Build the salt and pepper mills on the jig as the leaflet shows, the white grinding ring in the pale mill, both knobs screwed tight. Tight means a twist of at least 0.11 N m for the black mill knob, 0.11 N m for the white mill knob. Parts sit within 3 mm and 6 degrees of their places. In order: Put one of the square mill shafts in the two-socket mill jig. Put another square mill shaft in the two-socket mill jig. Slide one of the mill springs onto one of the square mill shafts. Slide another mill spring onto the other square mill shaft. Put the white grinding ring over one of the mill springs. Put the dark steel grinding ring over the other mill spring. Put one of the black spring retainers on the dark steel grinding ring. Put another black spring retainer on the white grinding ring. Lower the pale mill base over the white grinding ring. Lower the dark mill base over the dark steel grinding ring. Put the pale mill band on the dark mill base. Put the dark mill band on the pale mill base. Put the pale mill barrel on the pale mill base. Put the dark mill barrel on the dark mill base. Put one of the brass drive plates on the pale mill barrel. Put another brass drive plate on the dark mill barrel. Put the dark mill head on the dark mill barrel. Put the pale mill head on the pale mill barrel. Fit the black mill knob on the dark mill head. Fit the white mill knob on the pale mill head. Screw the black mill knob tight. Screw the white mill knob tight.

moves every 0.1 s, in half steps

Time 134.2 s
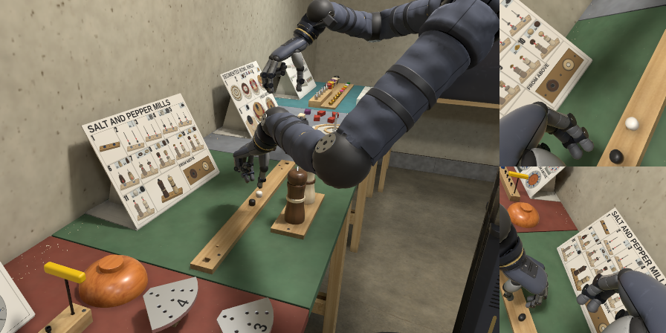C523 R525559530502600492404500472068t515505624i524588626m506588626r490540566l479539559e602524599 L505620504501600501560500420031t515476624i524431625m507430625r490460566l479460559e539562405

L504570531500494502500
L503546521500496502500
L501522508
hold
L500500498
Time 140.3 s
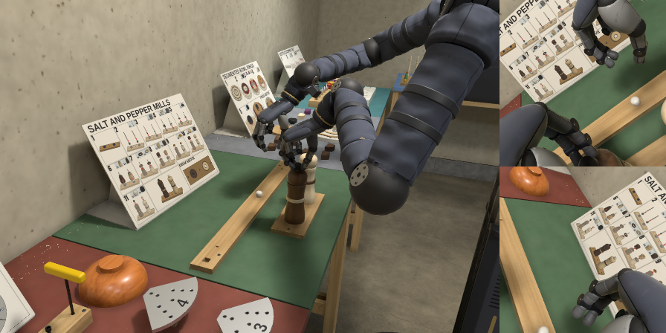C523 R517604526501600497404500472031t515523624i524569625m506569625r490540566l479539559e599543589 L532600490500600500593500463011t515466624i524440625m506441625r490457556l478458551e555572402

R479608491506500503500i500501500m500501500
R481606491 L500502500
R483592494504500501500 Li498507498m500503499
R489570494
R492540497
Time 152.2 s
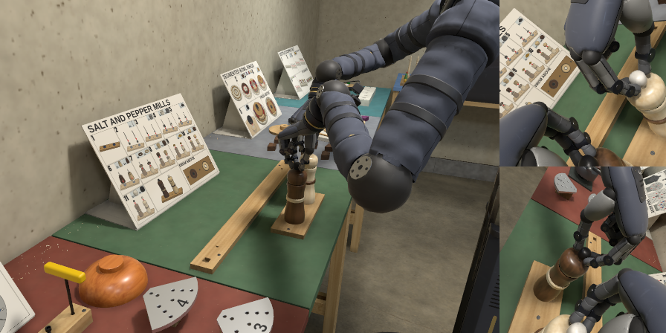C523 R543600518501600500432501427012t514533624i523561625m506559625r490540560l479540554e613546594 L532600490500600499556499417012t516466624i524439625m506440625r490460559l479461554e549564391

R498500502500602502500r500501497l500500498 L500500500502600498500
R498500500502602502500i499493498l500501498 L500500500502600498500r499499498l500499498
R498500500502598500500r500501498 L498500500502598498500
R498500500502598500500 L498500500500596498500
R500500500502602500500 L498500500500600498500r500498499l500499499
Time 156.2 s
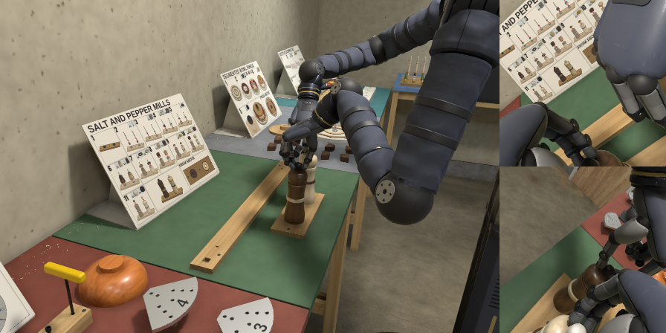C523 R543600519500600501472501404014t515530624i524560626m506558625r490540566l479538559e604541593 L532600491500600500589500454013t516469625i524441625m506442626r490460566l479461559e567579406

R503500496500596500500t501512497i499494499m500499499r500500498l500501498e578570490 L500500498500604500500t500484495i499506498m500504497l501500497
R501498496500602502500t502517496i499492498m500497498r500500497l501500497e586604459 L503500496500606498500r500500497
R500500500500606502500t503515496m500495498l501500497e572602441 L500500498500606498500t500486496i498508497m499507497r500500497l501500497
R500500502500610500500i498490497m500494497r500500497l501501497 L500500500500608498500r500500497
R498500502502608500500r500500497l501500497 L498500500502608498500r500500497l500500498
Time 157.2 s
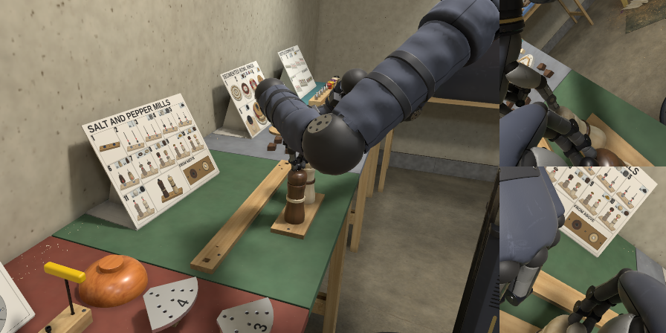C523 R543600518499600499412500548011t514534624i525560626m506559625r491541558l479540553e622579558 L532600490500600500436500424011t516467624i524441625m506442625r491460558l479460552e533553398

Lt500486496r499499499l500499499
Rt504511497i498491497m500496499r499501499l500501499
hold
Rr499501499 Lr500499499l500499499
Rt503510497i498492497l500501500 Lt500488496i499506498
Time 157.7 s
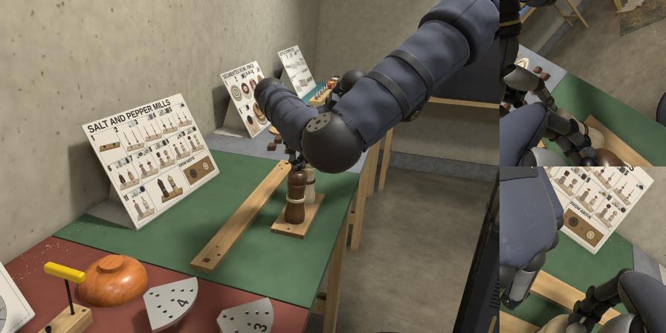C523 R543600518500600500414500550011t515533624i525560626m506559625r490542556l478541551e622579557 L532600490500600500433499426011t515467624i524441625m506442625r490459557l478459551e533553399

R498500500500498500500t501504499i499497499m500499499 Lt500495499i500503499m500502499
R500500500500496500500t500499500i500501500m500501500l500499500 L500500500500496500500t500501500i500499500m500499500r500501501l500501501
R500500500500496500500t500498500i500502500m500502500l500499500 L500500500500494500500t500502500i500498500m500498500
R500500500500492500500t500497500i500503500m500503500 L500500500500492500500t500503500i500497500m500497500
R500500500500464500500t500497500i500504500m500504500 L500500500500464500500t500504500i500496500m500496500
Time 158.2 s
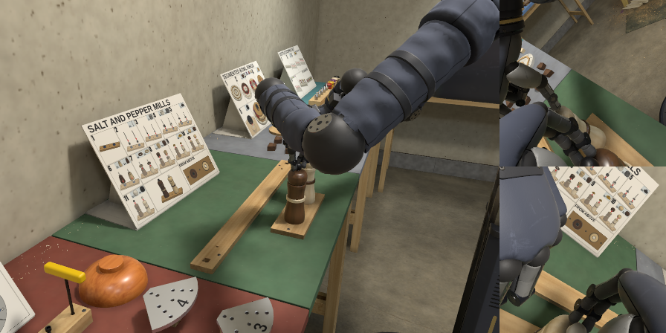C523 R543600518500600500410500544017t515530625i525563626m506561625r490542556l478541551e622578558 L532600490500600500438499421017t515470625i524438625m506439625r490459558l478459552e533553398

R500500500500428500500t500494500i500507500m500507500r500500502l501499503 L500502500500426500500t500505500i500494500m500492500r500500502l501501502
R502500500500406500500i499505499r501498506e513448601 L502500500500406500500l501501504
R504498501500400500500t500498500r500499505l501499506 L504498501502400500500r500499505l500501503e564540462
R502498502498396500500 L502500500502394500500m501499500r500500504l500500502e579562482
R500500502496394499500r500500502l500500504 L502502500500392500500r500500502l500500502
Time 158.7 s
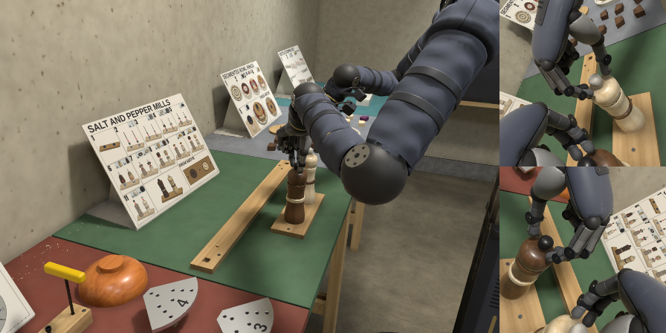C523 R543600518501600501409501458028t515526625i524568625m506568625r490541562l479539557e623565581 L532600490501600500524500403027t515475624i524432625m506432625r490459563l478461556e547560388

R500498502496394499500r500500502 L498498502500392502500r500500502
R498498502498396500500i500499500r500500502l500500502 L498498502500394502500r500500502l500500502
R498498502498398500500r500500502 L500500500500394502500r500500502
R500498500498398500500r500500502e438472494 L500500500498394502500r500500502l501500502
R500498500496420499500 L502500500498418502500
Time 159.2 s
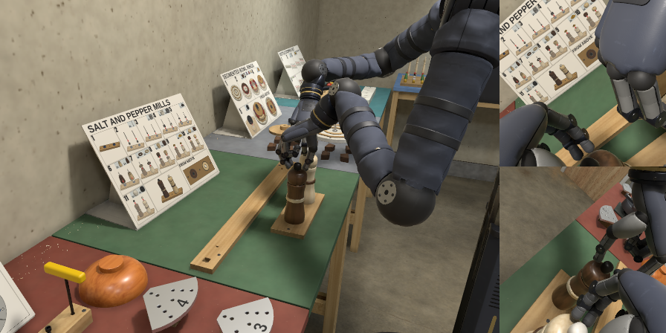C523 R543600518500600501481501402027t515526625i524568625m506568625r490541565l478539559e610551589 L532600490500600501593500464028t515475624i524432625m507432625r490459565l479461559e567579404

R498498498496460499500r500499501 L504500501498460502500
hold
hold
hold
Rt500506500i500496500m500495500 Lt500495500i500505500m500505500
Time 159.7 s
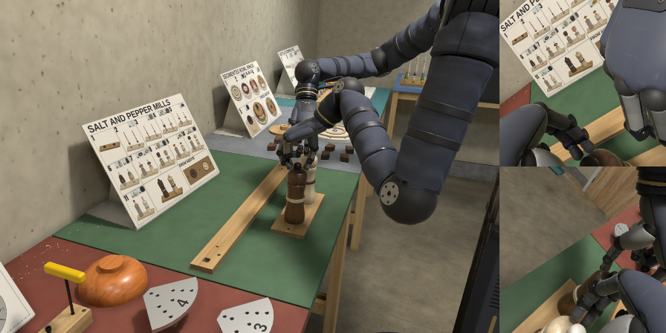C523 R543600518500600500491500400027t515526625i524567625m506567625r490540566l478539559e606550588 L532600490499600500596501474027t515475624i524433625m507432625r490459566l479461559e571581409

hold
Rt500506500i500496500m500495500 Lt500495500i500505500m500505500
Rt500505500i500496500m500495500 Lt500495500i500505500m500505500
Rt500505500i500496500m500495500 Lt500495500i500505500m500505500
Rt500500499i500495500m499500500 Lt499500500i500506500m500506500
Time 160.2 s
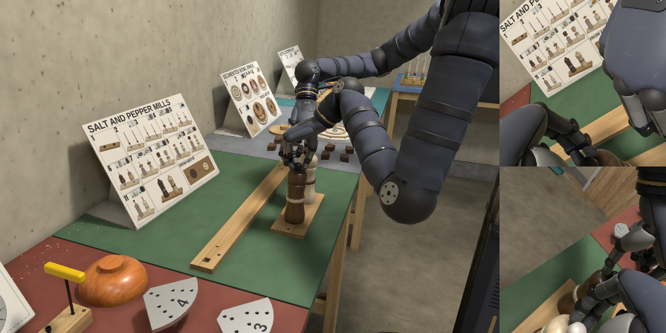C523 R543600518500600500491500400014t515532625i524561625m506561626r490540566l478539559e606550588 L532600490499600500596501474014t515469625i524440626m507440626r490459566l479461559e571581409

R502500502500522500500t500505498i500499499m500499499 L500500500500524500500t500496499i499502499m500502499
R502502502502562500500t501511497i499498499m500496498r500501499l501500499 L498502500500568500500t501489497i499503498m499503498r500500498l500500499
R502500498500590500500t501513497i499497499m500495498r500500497l501500497e566534503 L498502498500598500500t501483494i499505497m499504497r500500497l500500497
R501500496500604500500t502511497i499496499m500494498e577570470 L500500498500608498500t501484495i499507498
R500500498500608500500t503511496i499494498r500500497l501500497e569580449 L502498498500610498500i498509498m500505498r500500497l501500497
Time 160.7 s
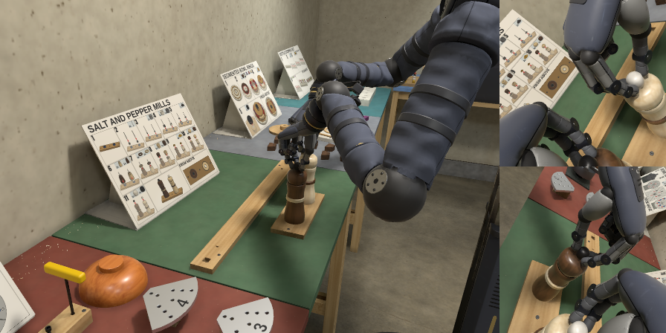C523 R543600518501600500437500423012t514535624i524561625m506561625r490540563l479539557e618558587 L532600490500600499562499422011t516466624i524440625m506441625r490459563l479461557e558571394

R500500500502610502500t503513496i499493498m500493497r500500497 L500498498500610498500t500487496r500500497
R498500502502610502500m499493497l500500498 L498500500502610498500i498509497m500506498l501499498
R498500500500610500500r500500497l500500498 L496500499502610498500r500500497l500500498e434446509
R500500500502610500500l500500498 L498500498500608498500
R500500500502610500500t503513496r500501497l500501498 L500500500500610498500t499487496m500505498r500499497l500500498
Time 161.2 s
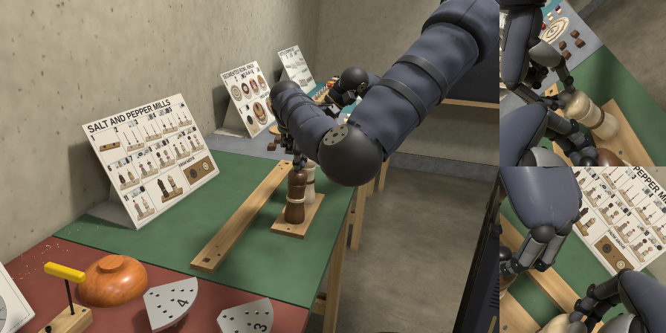C523 R543600518500600499403500524011t514535624i524561625m505560625r490540559l479540553e627576565 L532600490499600499457499410010t516466624i524441626m506442625r490459559l479460553e538555392

R500500498502586500500 L500498500502586498500
R500500498502542498500 L498498500502544498500
R502498498502512498500r500501499l500501499 L500498500r499499498l500499499
Rt503511497i498494498m500495498
R502500500t503508497i498495498m501496498r500501499l500501499
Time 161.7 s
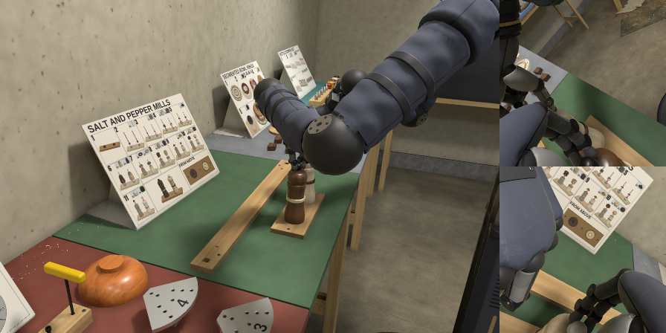C523 R543600518500600500414500551011t515535624i524561625m505560625r490541557l478541552e624581552 L532600490500600500433500426011t516467624i524441626m506442625r490458556l479459551e533553398

Rr499501499
Rt502507498i499496499m500497499 Lt499490497i499506498m500504498r500499500l500499500
R500500500500496500500t500503500i500499500m499499500r500500501 L500500500500498500500t500496499i500502499m500501499
R500500500500494500500t499500500i500501500m499501500r501499501 L500500500500496500500t500501500i500499500m500499500r500501500l500501500
R502500500500494500500t500498500i500502500m500502500 L502500500498494500500t500502500i500498500m500498500r500501500l500501500
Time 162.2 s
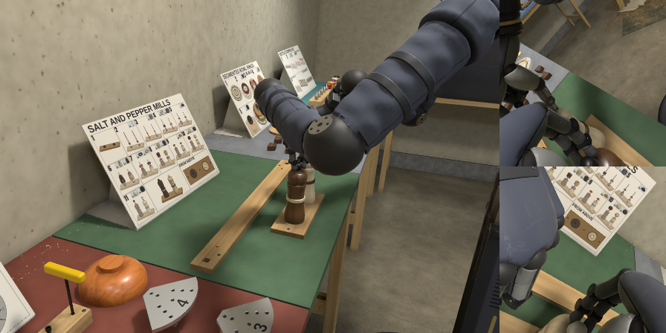C523 R543600518500600500412500548014t515533624i524563625m505561625r491541557l478542551e625581553 L532600490500600500434500425013t516468624i525439626m506441625r490458556l478459551e533553398

R500500500500488500500t500497500i500503500m500504500 L502500500500488500500t500503500i499497500m500497500
R500500500500458500500t500496500i500504500m500505500 L500500500500456500500t500504500i500496500m500496500
R500500500500424500500t500494500i500504500m500506500r500499502l500500503e510468588 L498500500500420500500t500506500i500494500m500493500r500500503l500500503
R502498500500404500500m501504500r499501504l500498505 L500500500500402500500t499504500r500501504l501501503
R502498500500398500500r499500505l500499503 L502500500500398500500r500501507l501501506e553530463
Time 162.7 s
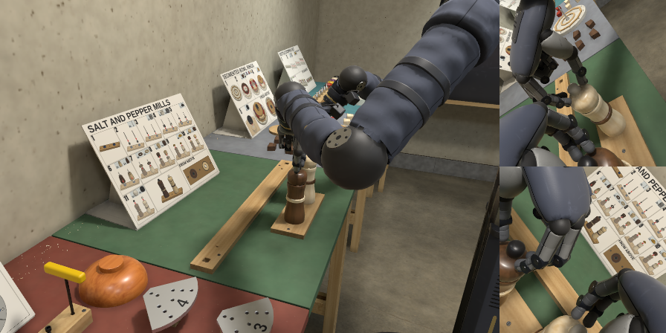C523 R543600518500600501400500492026t515526624i524568625m506568625r490541560l478540555e626575568 L532600490500600499489499401027t515474624i524433626m506433625r490459560l478460554e539555390

R502498500498396500500l501498504 L502498502500396502500
R500500502498394500500 L502498502500392502500r500500504l501501504
R498500502498392500500r500500502l501499503 L498500500502390502500m501500500r500500502l500500502
R498498502498392500500r500500502 L498500500502390502500r500500502
R500498502496394499500r500500502l500500502e437456516 L500500500500390502500l500500501
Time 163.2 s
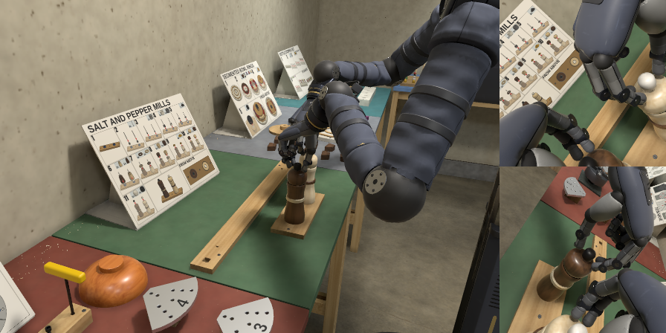C523 R543600518500600502452501412027t515526624i524568625m506568625r490541564l479539559e617557587 L532600490500600501578500437028t515475624i524432626m507432625r490460566l478461559e558571394

R500498502496398499500r500500502l500500501 L500500500498394502500
R500498500496432499500 L502500500498430500500
R498498500498472500500
L500500498498496502500
hold
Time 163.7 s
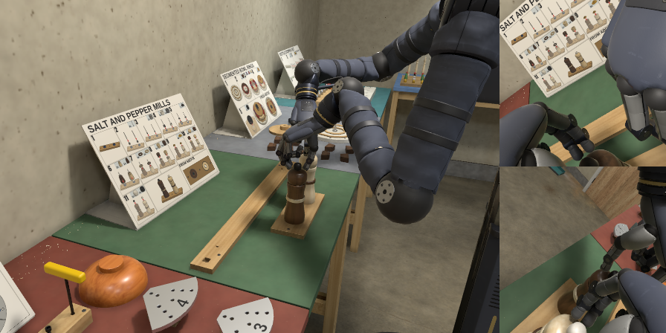C523 R543600518500600500491500400027t515526624i524568625m506568625r490541566l479539560e607553586 L532600490500600501596500474028t515475624i524432626m507432625r490460566l478461560e568580408

hold
Rt500503500i500496500m500497500 Lt500496500i499504500m500503500
Rt500505500i500495500m500495500 Lt500495500i499506500m500504500
Ri500495500 Lt500495500i500506500m500505500
Rt500504500i500495500m500495500 Lt500495500i500506500m500505500
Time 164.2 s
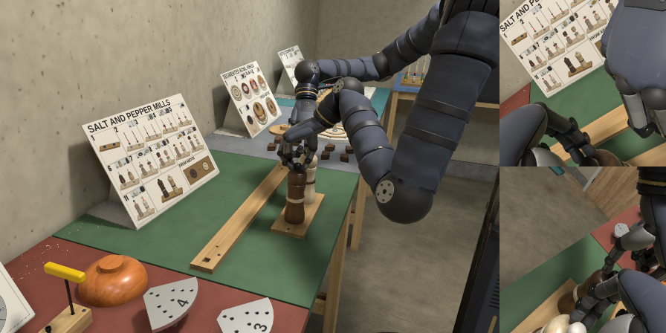C523 R543600518500600500491500400018t515530624i524563626m506563625r490541566l479539560e607553586 L532600490500600500596500474017t515470624i524438626m507437625r490460566l478461560e568580408

Rt500504500i500495500m500495500 Lt500496500i500506500m500505500
Rt500504500i500494500m500495500 Lt500500499i500506500m500505500
Rt500499500i500499500m500495500 Lt500497499i500503499m500501500
Rm500495500 Lt501490497i499504498m499502498r500500498l500500499
Rt501508498i499495498m500499499 Lt502483496i499505498m499503498r500500497l501500497
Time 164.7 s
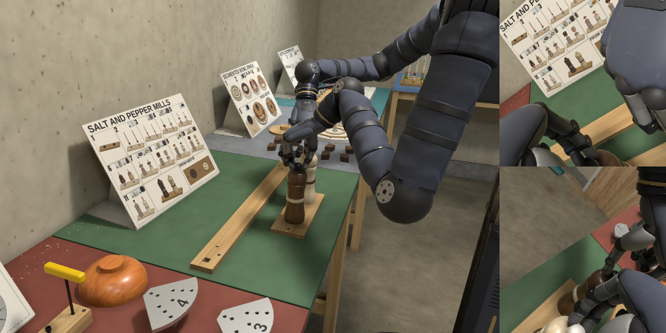C523 R543600518500600500491500400014t515529625i524560626m506557626r490541566l479539560e607553586 L532600490500600500596500474013t515469624i524441626m506440625r490460565l478461559e568580408

Rt502514496i499493498m500498498r500500497l500500498 Lt502483495i498507497m499505497r500500497
R502500500500504500500t501511498i499495499m500500499l501500497 L500500500500504500500t501485496m500506498r500500497l501499497
R502500500500538500500t501510498i499494499m500497499r500500497 L500500500500540500500i498509497r500500497
R500500500502576500500t501510497i498492497m499496498r500500497l501501497 L500500500498584500500r500500497l501500498
R500500498500596500500t502512496m499495497 L500500498498604500500r500500497l500500498
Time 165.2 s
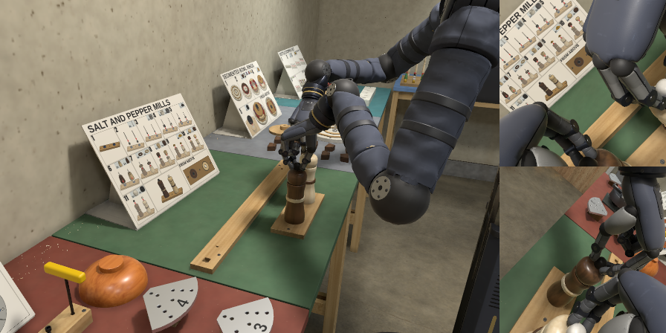C523 R543600519500600501455501411012t513532624i524559626m506558625r490541561l479540556e613555588 L532600490499600499578500438012t515467624i524441626m506440625r490460560l479460555e563576400

R501500496500602500500t504514496i498492497m499494497r500500497l500500498e560540486 L500500498500606498500
R500500498500606500500t504516495i498492497r500501497l500500498 L500500498502606498500r500499497l500500498
R498500500500608502500l500500498 L500500500502608498500
R498500500502608502500i498491497r500501497l500501498 L498500500500608498500l500499498
R500500500502608500500t504515496l500501498 L498500498500606498500
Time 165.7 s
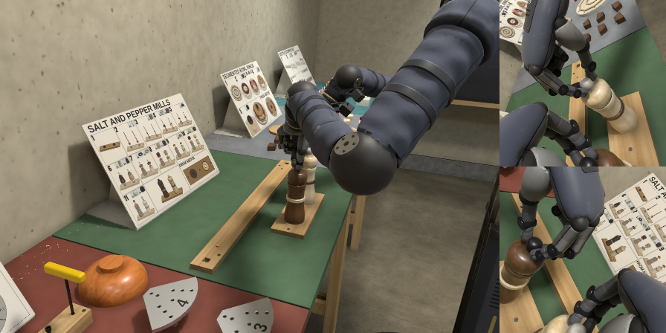C523 R543600518500600500401500488011t513533624i524559626m506558625r490542557l478540552e625569577 L532600490499600499490499400012t515467624i524441626m506440625r490459557l479460552e542557388

R500500500502608500500 L498500498500606498500r500499499e449472537
R500500498502606500500r500501499l500501499 L498500500500606498500
R500500498502576500500 L500500502503578496500r499499499l500499499
R500500498502534500500
L502500500500508498500
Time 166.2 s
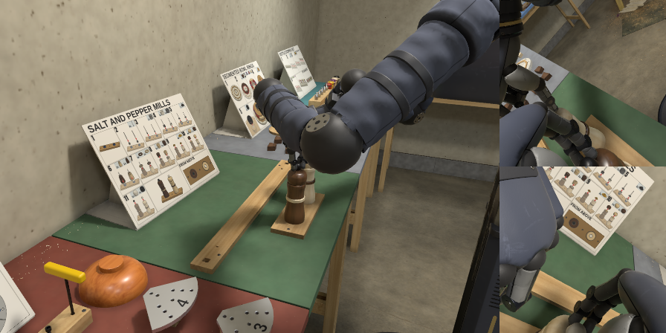C523 R543600518499600500414500550011t513533624i524559626m506558625r490542556l478541551e623580555 L532600490500600500433500426012t515467624i524441626m506440625r490458556l478458551e533552398

Rt504512496i498491497m500496498r499501499
Rt504510497i498492498m500496499
hold
Rt503507498i499495498m500498499 Lt500491497i499505498m500504498r500499500
R500500500500498500500t500502499i500499499m500500499 L500500500500498500500t500498500i500501500m500501500r500499500
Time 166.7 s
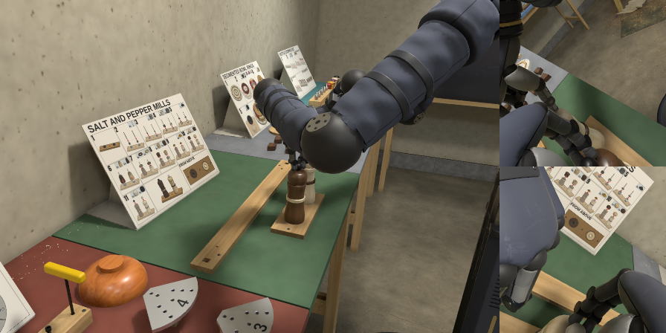C523 R543600518500600500414500550012t514532624i524559626m506558625r490543556l478542551e623580554 L532600490500600500433500426012t515467624i524441626m506440625r490458556l478458551e533552398

R500500500500496500500t499500500i500501500m500501500 L500500500500496502500t500501500i500499500m500499500r500501500
R500500500500494500500t500498500i500502500m500503500 L500500500500494502500t500502500i500498500m500497500r500501500
R500500500500484500500t500497500i500503500m500504500 L500502500500482500500t500503500i500496500m500496500
R500500500500450498500t500495500i500506500m500506500r500499501l500500501 L500502500500448500500t500505500i500493500m500495500r500500501l500500501
R500500500500418498500t501495500i500507500m500506501r500500503l501499504e514460593 L500500500500416500500i500493500m500495500r500501502l500501503
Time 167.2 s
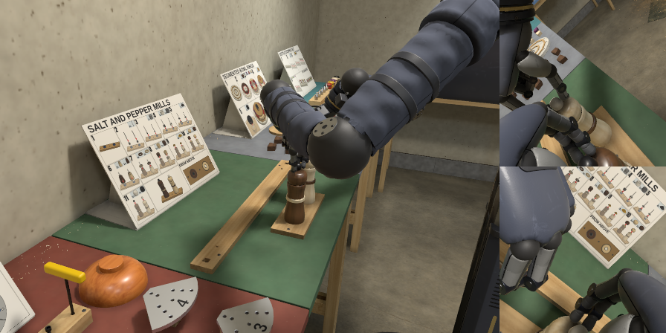C523 R543600518500600501403500525022t513527624i524565626m506564625r490542556l478542552e624579560 L532600490500600500456499410023t515473625i524435626m506435625r490458556l478458551e535553395

R502498502500402500500t501497500i500504500r500499504l500499503 L502498500500402500500r500501506l501503504e549522454
R502498502498398500500t501499500m500503500r500498507l501498505 L504498503500398500500l501501504e568550471
R502498502498396500500l500500503 L502500502500394500500
R500500502498394500500r500500503l500500503 L500500500500392502500r500500502l500500502
R498500502496392499500m501500500r500500502l500500502 L498500500502390502500i500501500r500500502l500500502e585578542
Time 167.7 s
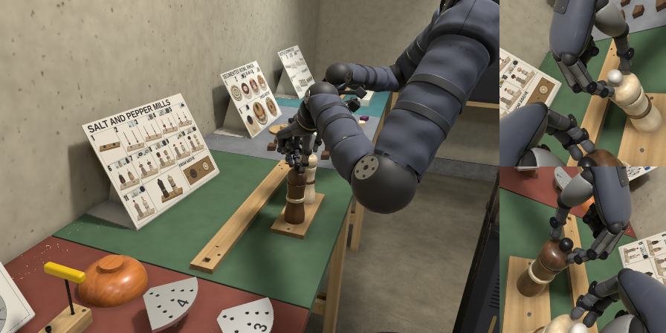C523 R543600518500600502424501434028t514525624i524568626m506568625r490541564l478540557e622562584 L532600490500600500549499413027t515474625i524432626m506432625r490459563l478460556e551565390

R498498502496392499500r500500502e447446531 L498500500500388502500r500500502
R500498502498394500500 L500500500498390502500r500500502l500500502
R500498500498402500500l501500501 L502498502498400502500r500500502
R498498500496440499500 L502500500498440502500
R498498498 L500500500498478502500l501500501
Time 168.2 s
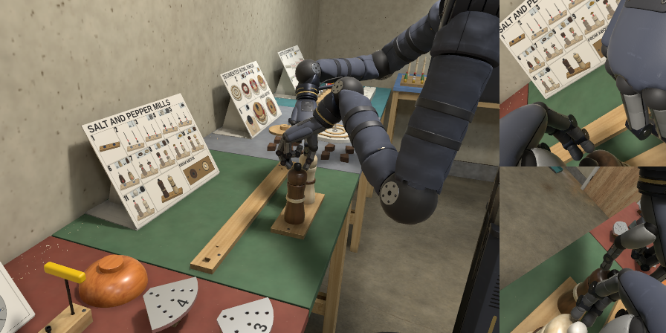C523 R543600519500600500490500400028t514525624i524568626m507568625r490541566l479540559e607552587 L532600490500600500596500473027t515474625i524433626m506432625r490459565l478460559e571581409

Rl500499501 L500500498
R500498498500500500500
hold
Rt501501500i500497499 Lt500498500i500502500m500501500
Rt501506500i500493499m500495500 Lt500494500i500507500m500505500
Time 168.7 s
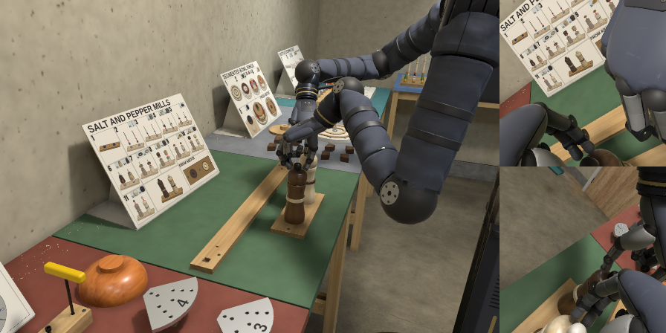C523 R543600518500600500491500400026t515526624i524566625m507567625r490541566l478539560e607552587 L532600490500600500597500474025t515473625i524434626m506433625r490459566l479460559e571581410

Ri500494500 Lt500494500
Rt500505500i500496500m500495500 Lt500494500i500507500m500505500
Rt500504500i500495500m500495500 Lt500494500i500507500m500505500
Rt500504500i500495500m500495500 Lt500499499i500502499m500505500
Rt499500500i499500500m500495500 Li499501499m500505500
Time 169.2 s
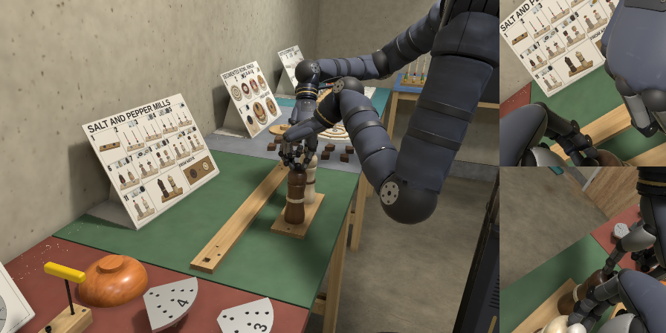C523 R543600518500600500490500400014t515531625i524559626m507560626r490541566l478539560e607552587 L532600490500600500597500474014t514469625i525440626m506441626r490459566l479460559e571581410

R500500500500526500500t500505498i499498499m499499499l501500499 L500502500500530500500t501495499i499505499m500500499
R500502500502566500500t501511496i499496498m499497498r500500498l501501498 L500502500500574500500t501488498i499508499m500501499r500500499l500500499
R502502498500592500500t502515495i499494498m499496497r500500497l501500497e564532503 L500500498500598500500t501484496i498510497m500503498r500500497l500500497e425442409
R503500496500600500500t502512497r500500497l501500497e569554479 L500500498500604498500t501483494i498511496m500506497
R500500498500604500500t502512497i499493498m500495498r500500497l501500497 L500500498500606498500t501484495m500507497r500500497l501499498
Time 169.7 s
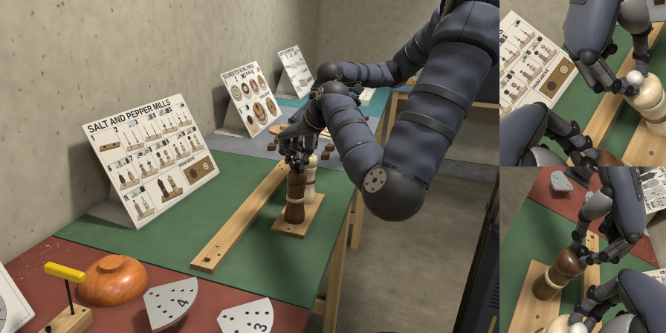C523 R543600518501600500429501430011t514534624i524560625m506559625r490541563l479539557e619559587 L532600490499600499554499416010t515466625i525442626m506441625r490459563l479460557e557571394

R498500500500608502500t503513497i498492498r500500497 L498500498502608498500r500500497l501499498
R498500502502610502500t503513496m500494498r500500497l500500498 L498500500502610498500l501499498
R500500500502610500500r500501497l500500498 L498500500500610498500r500500497l500500498e432448511
R500500500502610500500i499492497l500500498 L498500498500610498500
R500500500502610500500r500501497l500501498 L498498500500610498500r500499497l500500498
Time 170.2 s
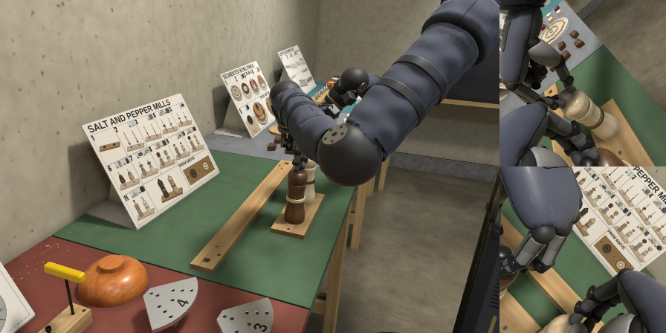C523 R543600518500600499403500524011t514534624i524559626m506559625r490541558l479539553e626576566 L532600490499600499457499410010t515467625i525442626m506441625r490459559l479460554e538555392

R500500500502586500500 L498498502502586498500
R500500498502542498500 L500498502502542498500
R502498498502512498500r500501499l500501499 L502498500500512498500r500499498l500499498
R502498500
hold
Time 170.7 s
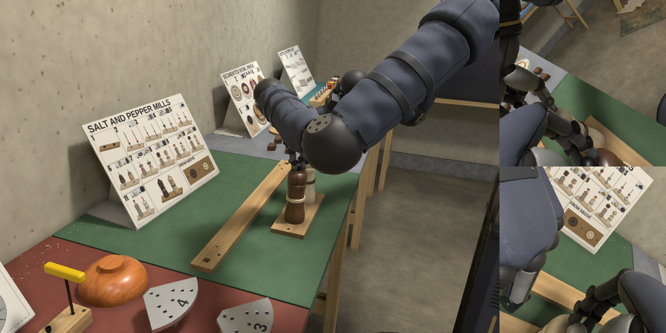C523 R543600518500600500414500551011t514534624i524559625m506559625r490542556l478541551e624581553 L532600490500600500433500426010t515467625i525442626m507441625r490458556l478458551e533553399

hold
R500500500500498500500t503510497i498494498m500496498l500501500 L500500500500498500500t501488496i498507497m500504498r500499500
R500500500500494500500t501503499i499498499m500499499l500501500 L500500500500496500500t500496499i499502499m500502499r500499500
R502500500500494500500t500499500i500501500m500501500l500499500 L500500500500494500500t500501500i500499500m500499500r500501500
R500500500500488500500t500498500i500502500m500502500l500499500 L500500500500488500500t500502500i500498500m500498500r500501500
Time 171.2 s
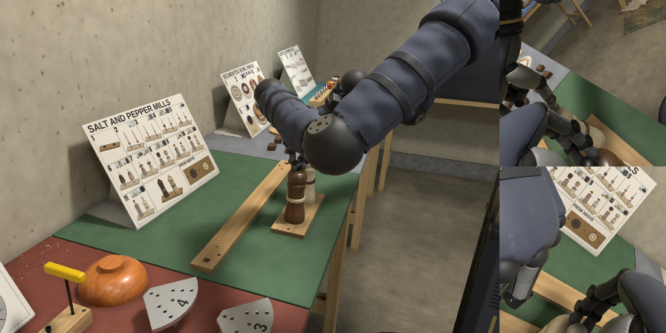C523 R543600518500600500412500548013t514532624i524560625m506560625r490542556l478542551e624581554 L532600490500600500435500424012t515468625i525441626m507440625r490457556l478458551e533553398

R500500500500458500500t500497500i500503500m500503500 L500500500500456500500t500503500i500497500m500497500
R500500500500424500500t500496500i500504500m500504500 L500500498500422500500t500504500i500496500m500496500
R502500500500404500500t500494500i500506500m500506500r500500503l500500503 L502500498500404500500t500507499i499490499m500492500r500501502l501502502
R502500500498398500500r500499504l501499503 L504500501500398500500t500504499i499493499m500495500r500501506l500502505e553530463
R502498500498396500500t501498500r500500505l501499506 L502500502500396502500t500502500i499496500l500501504
